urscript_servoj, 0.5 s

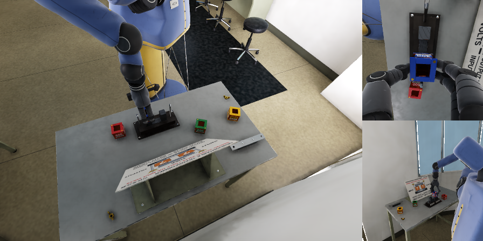R joints 26 122 -42 129 -62 14 151, 368 -672 130, 1 1 -100, 80 -60 0, 46, tips 0 -34 176, 15 34 178, -15 34 178. Torso joints 604. Base. Camera 728 -991 783, -25 48 -84, 86 50 3
servoj([0.4471, 2.1299, -0.7349, 2.2527, -1.0735, 0.2524, 2.6391])
rq_move(178)
set_thumb([0.000, -0.034, 0.176])
set_index([0.015, 0.034, 0.178])
set_middle([-0.015, 0.034, 0.178])
set_torso([0.604])
set_base([0.000, 0.000, 0.0000])

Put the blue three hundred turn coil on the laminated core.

servoj([0.4525, 2.1207, -0.7594, 2.2555, -1.0566, 0.2295, 2.6463])
rq_move(202)
set_thumb([0.000, -0.003, 0.164])
set_index([0.015, 0.009, 0.170])
set_middle([-0.015, 0.008, 0.170])
set_base([0.000, 0.000, -0.0003])
